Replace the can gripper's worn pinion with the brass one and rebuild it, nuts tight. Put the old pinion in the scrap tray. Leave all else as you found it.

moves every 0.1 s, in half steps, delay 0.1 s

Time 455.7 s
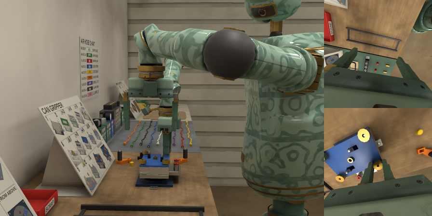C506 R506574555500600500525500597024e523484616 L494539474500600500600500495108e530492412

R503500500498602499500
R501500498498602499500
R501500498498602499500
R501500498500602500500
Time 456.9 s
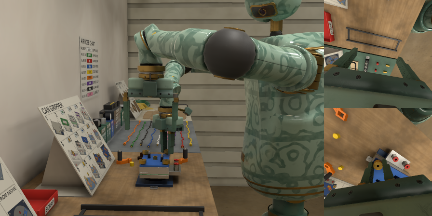C506 R506574555500600501553500415024e523495621 L494538474500600500600500495108e530492412

R500500497499602502500e500518506
R498500499497602500500
R498500499497602500500
R498500499497602500500
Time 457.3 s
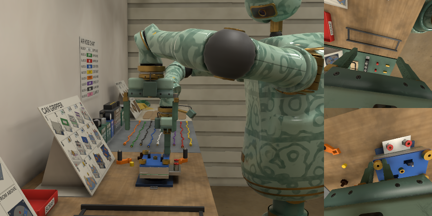C506 R506574555500600501478501402024e524500623 L494539473500600500600500496108e530492411

R498500499497602500500
R498500499499602502500
R498500499499604502500
R498500499497602500500
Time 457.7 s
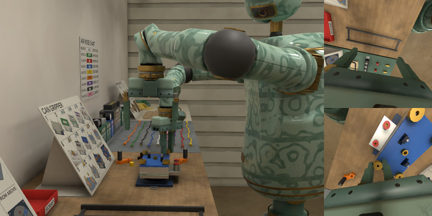C506 R506574555500600501416501446024e524506624 L494538473500600500600500496108e530492411

R498500499499602502500
R498500499499594502515
R498500499499558502508e503510503
R503500500500514500500
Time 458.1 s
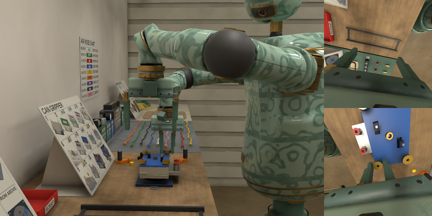C506 R506574555500600500401500515039e525511624 L494538474500600500600500496108e530492411

R503498500500458500500
R501498498500414500500
R500498500500396500500
R502498501500394500500
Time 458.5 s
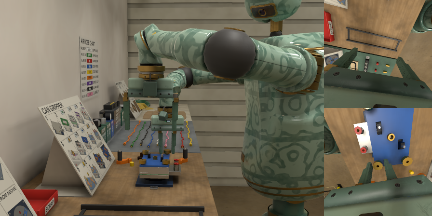C506 R506574555500600500403500475032e524506624 L494539473500600500600500495108e530492412

R503498500500394500500
R501498498500394500500
R500498500502394501500
R502498501502394501500
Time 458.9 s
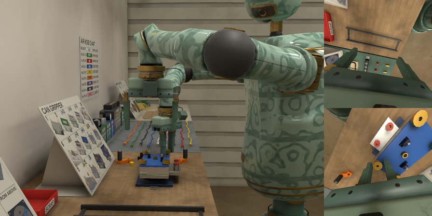C506 R506574555500600500451500413032e524501623 L494539473500600500600500495108e530492412

R502498501500394500500
R502498501500396500500
R502500501500394500500
R502500501500394500500
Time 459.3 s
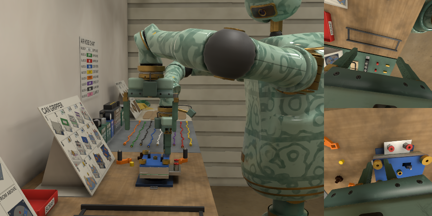C506 R506574555500600500529500404032e523495621 L494538474500600500600500495108e530492412

R500498500502394501500
R501498498502394501500
R502498501500394500500
R502500501500394500500
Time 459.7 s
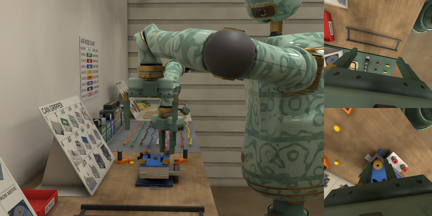C506 R506574555500600500590500456032e523491620 L494539473500600500600500495108e530492412

R500500500500394500500
R500500500503394500500
R500498500502394501500
R502498501500394500500
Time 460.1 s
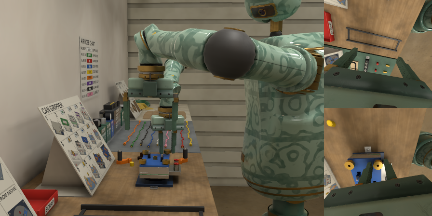C506 R506574555500600501594500535032e523487618 L494539473500600500600500495108e530492412

R500498500500394500500
R500500500501396498500
R500500500502394501500
R500498500502394501500
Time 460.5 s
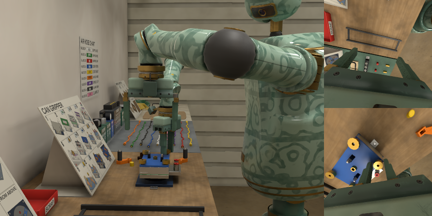C506 R506574555500600500540500592032e523483616 L494539474500600500600500495108e530492412

R501498498500394500500
R500500500501394498500
R500500500502394501500
R501498498502402501500
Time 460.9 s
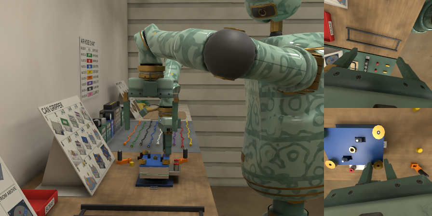C506 R506574555500600500461500592032e523481614 L494538474500600500600500495108e530492412

R503498500500440500500
R500500500500478500500
hold
R502498501500502500468
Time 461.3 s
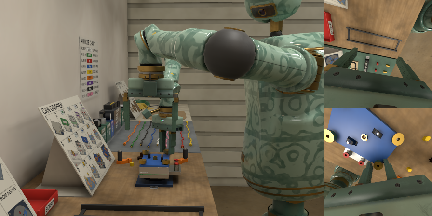C506 R506574555500600500429500571032e523480614 L494538474500600500600500495108e530492412

R502498501
hold
R500498500500500500500
hold
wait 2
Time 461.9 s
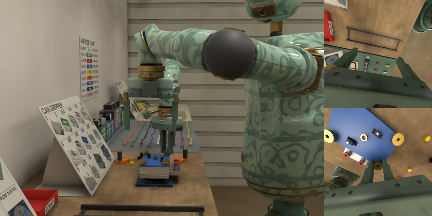C506 R506574555500600500430500571024e523480614 L494539473500600500600500495108e530492412

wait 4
R500496500
hold
hold
R500496500500544500500
R502496501500590500500e502498504
R502496501500604500500
R502496501498606499500
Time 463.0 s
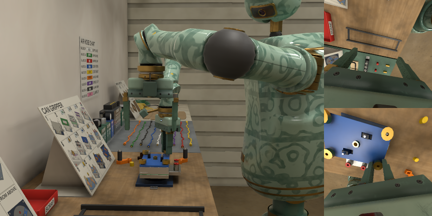C506 R506574555500600501476499597024e523481614 L493539473500600500600500496108e530492412

R502496501497606500500
R503496500498606499500
R503496500498606499500
R503496500497606500500
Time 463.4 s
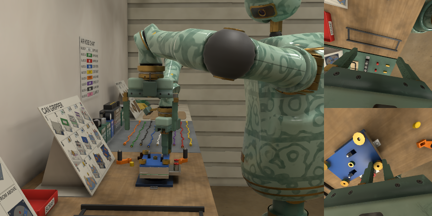C506 R506574556500600501554499584024e523484616 L493538474500600500600500495108e530492412

R501496498497606500500
R501496498497606500500
R501496498499606502500
R501496498499604502500
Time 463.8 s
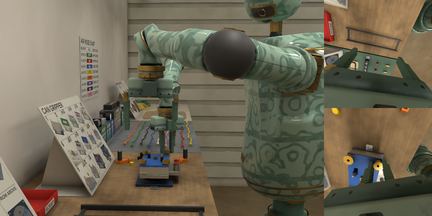C506 R506574556500600501598499518024e523487618 L494538474500600500600500495108e530492412

R501496498499606502500
R500496497499606502500
R500496497499606502500
R500496497499606502500
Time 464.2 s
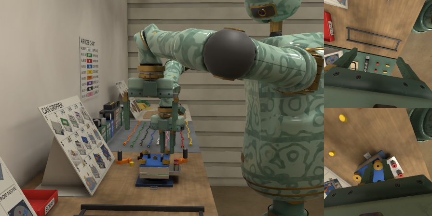C506 R506574556501600501581500441024e523492620 L494538474500600500600500495108e530492412

R500496497499606502500
R500496497499606502500
R498494496499606502500
R498494496499606502500e502516507
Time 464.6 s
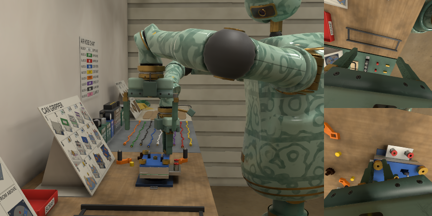C506 R507574555501600501514501401024e523497622 L494538474500600500600500495108e530492411

R497494497499606502500
R497494497499606502500
R497494497499606502500
R497494497499606502500
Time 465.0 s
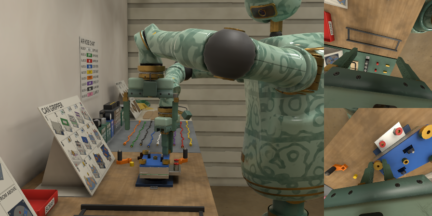C506 R507574555501600500438501422024e524502623 L494538474500600500600500495108e530492411

R497494497499606502500
R498494499499606502500
R497494500499606502500
R497494500499598502515
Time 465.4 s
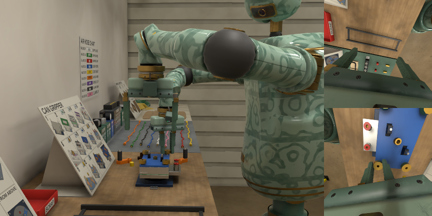C506 R506574555501600500400501491024e525508624 L493539473500600500600500496108e530492411

R498494499499560502508
R498494499499522502500
hold
R502502501500492500500
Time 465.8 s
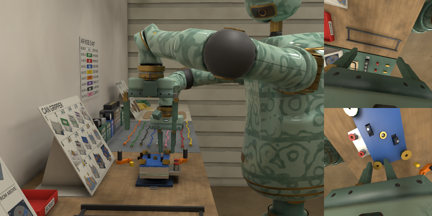C506 R506574555500600500402500519032e525510624 L494539473500600500600500495108e530492412

R502502501501454498500
R503500500502414501500e494468495
R503498500502396501500
R503498500500394500500
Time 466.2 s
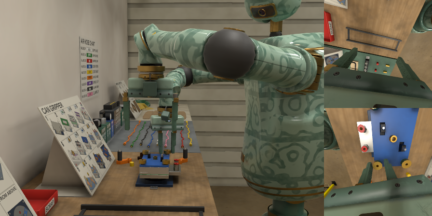C506 R506574555500600500406500465032e524505623 L494539473500600500600500495108e530492412

R500498500500394500500
R502498501502394501500
R502498501502394501500
R503498500500394500500
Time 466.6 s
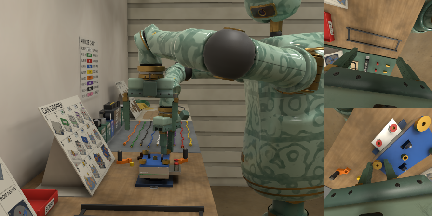C506 R506574555500600500460500408032e523500622 L494539473500600500600500495108e530492412

R502500501500394500500
R502500501500394500500
R500498500500394500500
R500498500502396501500
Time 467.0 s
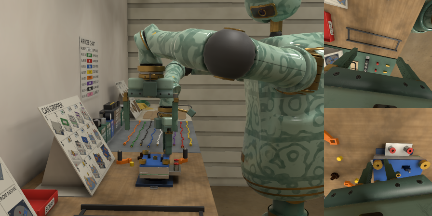C506 R506574555500600500540500408032e523495621 L494539474500600500600500495108e530492412

R502498501502396501500
R502500501500394500500
R500500500500394500500
R500498500502394501500
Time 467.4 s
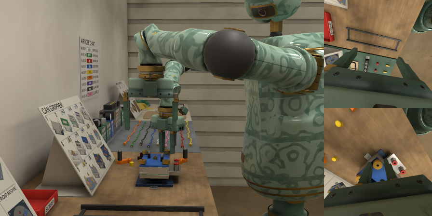C506 R506574555500600500594500465032e523490620 L494539474500600500600500495108e530492412

R502498501502394501500
R500498500500394500500
R500500500501394498500
R500500500502394501500
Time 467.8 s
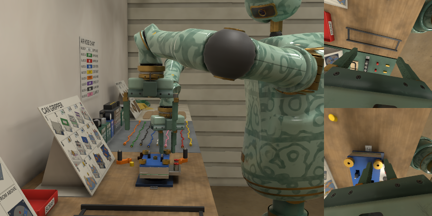C506 R506574555500600500590500544032e523486618 L494538474500600500600500495108e530492412

R500498500502394501500
R501498498501394498500
R500500500501394498500
R500500500500394500500
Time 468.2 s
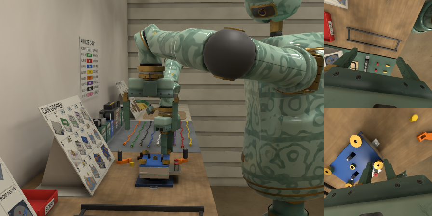C506 R506574555500600500530500595032e523483616 L494539473500600500600500495108e530492412

R500498500500396500500
R502498501502394501500
R501500498502394501500
R501500498502402501500
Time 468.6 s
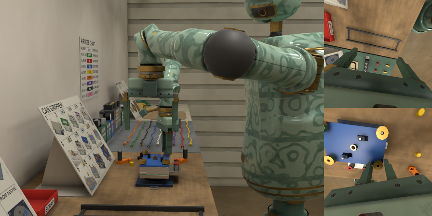C506 R506574555500600500452500588032e523480614 L494538473500600500600500495108e530492412

R500498500500440500500
R502498501500480500500
hold
R501500498500500500468
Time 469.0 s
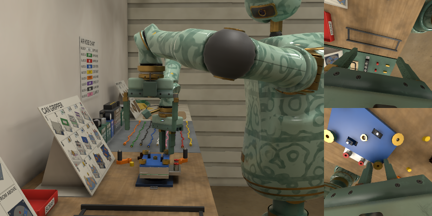C506 R506574555500600500430500572032e523480614 L494538474500600500600500495108e530492412

hold
hold
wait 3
R502500501500544500500e500500500
R502500501500590500500
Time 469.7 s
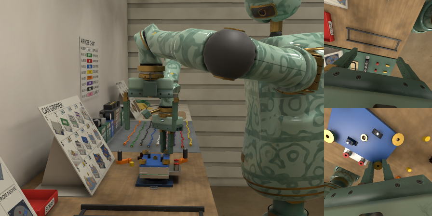C506 R506574555500600500433500575023e523480614 L494538474500600500600500495108e530492412

R502500501498606499500
R502498501498606499500
R503498500498606499500
R503498500497606500500
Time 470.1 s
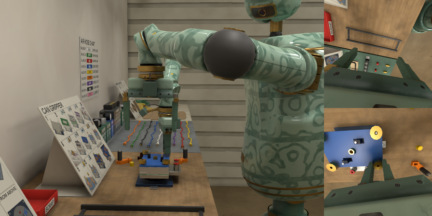C506 R506574555500600501507499600023e523482615 L494539473500600500600500496108e530492411

R503498500497606500500
R503498500497606500500
R504498498497606500500
R503498497497606500500
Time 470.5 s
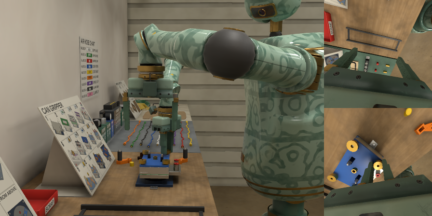C506 R506574556500600501577499564023e523486617 L493539474500600500600500495108e530492412

R503498497497606500500e500510506
R503498497497606500500
R503498497499606502500
R503498497499606502500
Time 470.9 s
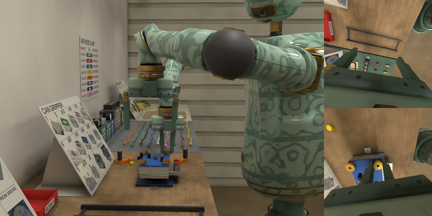C506 R506574556500600501599500488023e523488619 L494538474500600500600500495108e530492412

R501498496497604500500
R500498497497606500500
R500498497497606500500
R500498497497606500500
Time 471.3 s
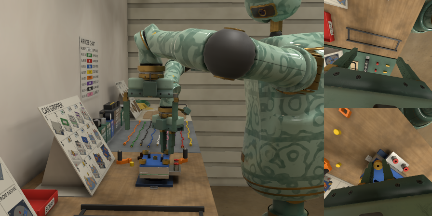C506 R507574556500600501560500420023e523493621 L494538474500600500600500495108e530492411

R500498497497606500500
R498498496497606500500
R498498496497606500500
R497498497499606502500
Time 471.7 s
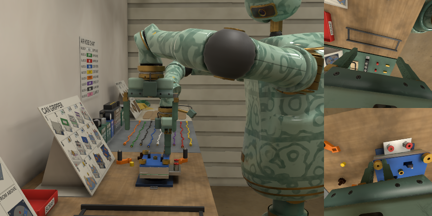C506 R507574555500600501483501401023e523499622 L494538474500600500600500495108e530492411

R497498497499606502500
R498498499497606500500
R498498499497606500500
R498498499499606502500
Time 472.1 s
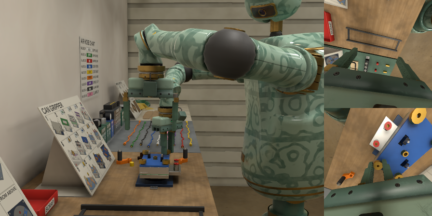C506 R506574555500600500417501444023e524505623 L494538473500600500600500495108e530492411

R498498499499606502500e503520503
R498498499499598502514
R498498499500560500509
R500500500500520500500
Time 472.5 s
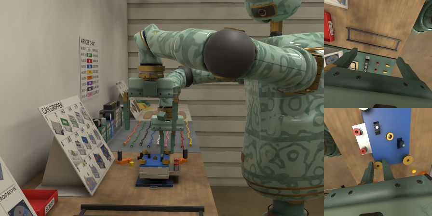C506 R506574555500600500401500515036e525509624 L494538474500600500600500495108e530492411

hold
R502500501500492500500
R502498501500454500500
R503498500500416500500
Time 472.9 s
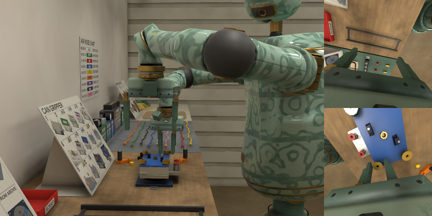C506 R506574555500600500401500512032e525508624 L494539474500600500600500495108e530492412

R503500500500398500500
R501500498500394500500
R500498500502394501500
R502498501502394501500
